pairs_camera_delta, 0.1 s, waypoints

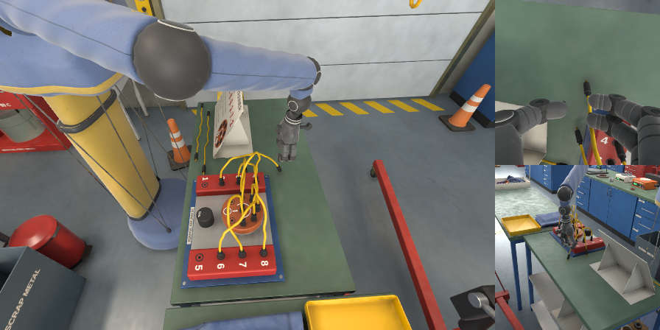R 140 -53 965, -10 58 81, 13 81 -57, 27, tips 0 -25 159, 15 24 160, -15 24 160. Base. Camera 808, -1 -66 -75

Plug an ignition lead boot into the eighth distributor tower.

position x=+10 y=+31 z=+20 rotation rx=-2.6 ry=-7.8 rz=-7.7 grip=+1 index index_x=+0 index_y=+0 index_z=+0 middle middle_x=+0 middle_y=+0 middle_z=+0 | base forward=+0 left=+0 turn_left=+0.0
